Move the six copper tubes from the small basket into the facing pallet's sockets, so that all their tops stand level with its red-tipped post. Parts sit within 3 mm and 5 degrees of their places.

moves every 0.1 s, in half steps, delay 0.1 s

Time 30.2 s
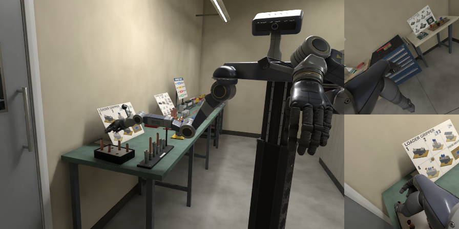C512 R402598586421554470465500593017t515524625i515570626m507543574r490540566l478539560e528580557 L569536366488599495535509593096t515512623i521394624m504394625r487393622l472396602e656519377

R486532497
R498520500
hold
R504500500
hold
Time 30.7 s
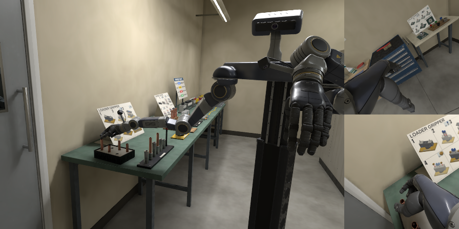C512 R397605585422553467461500592017t515524625i515570626m507543574r490540566l478539560e523576557 L569536366488599495535509593096t515512623i521394624m504394625r487393622l472396602e656519377

hold
R502498502
Rt500501500i500498500
R502506502t500505499i500494499r500500499l500500499
R502516502t500502500i500497500r500501500l500499500
R502524500t500505499i500495499r500500499
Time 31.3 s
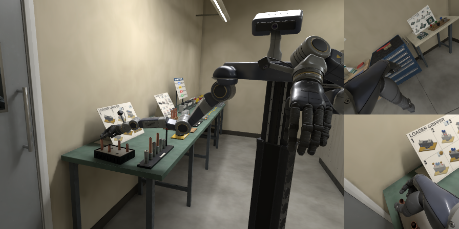C512 R397607585422553467461500592013t515527624i515566625m507543574r490540566l478539559e523576557 L569536365488599495535509593096t515512623i521394624m504394625r487393622l472396602e656519377

R502526500t500499500i500501500r500500501
R504522502t500499500l501500500
R504516502t500502500i500497500
R502508500
R502502500t500504500
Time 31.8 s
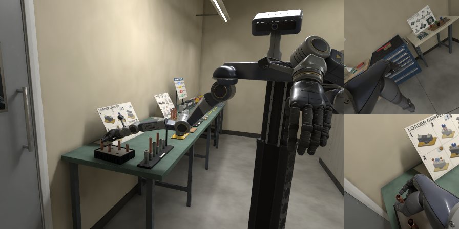C512 R397613585422553467461500592011t515528624i516564625m507543574r490540566l479539560e522575556 L569536365488599495535509593096t515512623i521394624m504394625r487393622l472396602e656519377

Rt499503500i500496500
Rt499503500i500496500
Rt499503500i500496500
Rt500499500i500499500
Rt501504499i501496499r500500499l500500499
Rt501508498i501492497m500500497r500500497l500500497
R504498498t501509497l501500497
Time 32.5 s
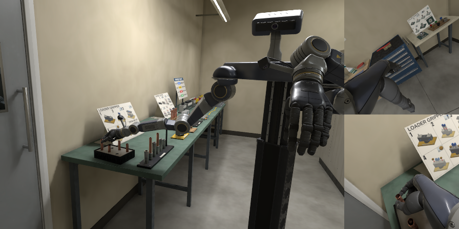C512 R397613585422553467461500592005t515531624i516559625m507543574r490540566l479539559e522575556 L569536365488599495535509593096t515512623i521394624m504394625r487393622l472396602e656519377

Rt501509497i501491497m500500497r500500497
Ri501492498m500500497r500500497l501501497
Rt501509498m500500497
Rm500500497r500500497
Rm500500497r500500497l500500498
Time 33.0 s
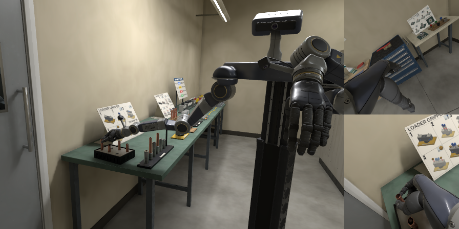C512 R397613585422553467461500592004t515532624i516558625m507544569r490540561l479540555e522575556 L569536365488599495535509593096t515512623i521394624m504394625r487393622l472396602e656519377

R502488500
R504470500m500500497r500501497l500500498
R504452500
R504440502498502500500m500500497l500501499e506498508
R512432505498506500500e510504504
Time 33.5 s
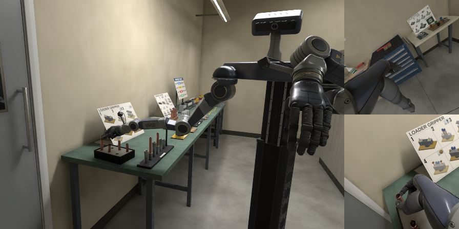C512 R397606585422553467462500592004t515532624i516559625m507544565r490541558l479540552e523576556 L569536366488599495535509593096t515512623i521394624m504394625r487393622l472396602e656519377

R530426507500512500500m500501498r499501499l500501499e520518495
R553430515500518500500e533532488
R575440526500524500500e541538484
R591454531500528500500r500501499l500501499e547540480
R596462533500528500500
